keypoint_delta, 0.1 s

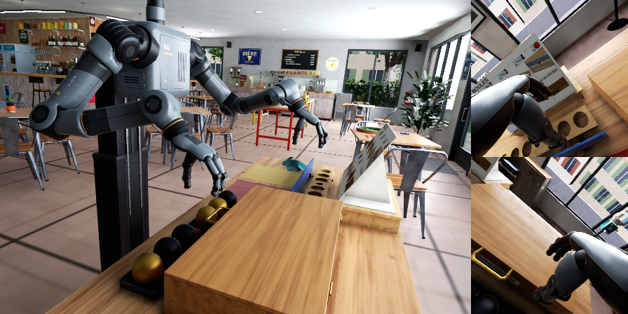R -66 265 702, 5 100 -2, 94 -5 -33, 69, tips 17 3 124, 27 89 125, 6 88 125, -17 91 121. L 292 228 1126, 0 100 0, -94 0 33, 82, tips 17 2 124, 28 -96 125, 6 -98 124, -17 -97 121. Base. Camera 495, 1 26 97, 100 -6 0

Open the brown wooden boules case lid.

R503513529518501494491500502t500509499i499493500m500493500r501488500 L512513541506500499493500502t500498499i500504500m500505500r500505500 B500500500
